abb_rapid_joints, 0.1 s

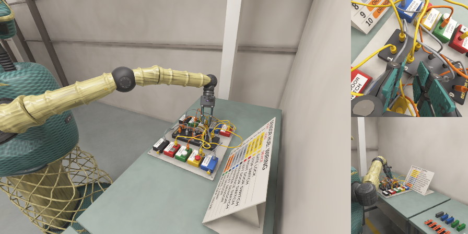R joints 105 -20 3 30 -22 -94 131, 959 -3 978, -16 -49 -86, -94 33 -1, 25. Torso joints 635. Base. Camera 750 -790 1510, 3 85 -52, 100 -7 -5
MoveAbsJ [105.1,-19.5,3.3,30.4,-22.3,-93.8,131.5], vmax, fine, tool0;
g_MoveTo 24.8;
Set_torso [634.6];
Set_base [0.0,0.0,0.0];

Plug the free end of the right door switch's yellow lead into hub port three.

MoveAbsJ [105.1,-19.7,3.2,29.7,-22.2,-94.4,131.3], vmax, fine, tool0;
